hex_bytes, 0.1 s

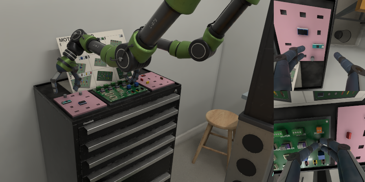R -12 548 1304, 4 100 1, 76 -4 64, 4, tips 0 -11 145, 12 10 146, -12 10 146. L -309 505 1076, -8 99 -7, -77 -11 -63, 78, tips 0 48 146, 12 -45 146, -12 -49 147. Base. Camera 593, 1 43 91, 100 -3 0

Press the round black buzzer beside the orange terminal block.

800800800800800800FFF8008008008008008008008008008008008008008008008B68007C37B48008397C18008347BD800800800
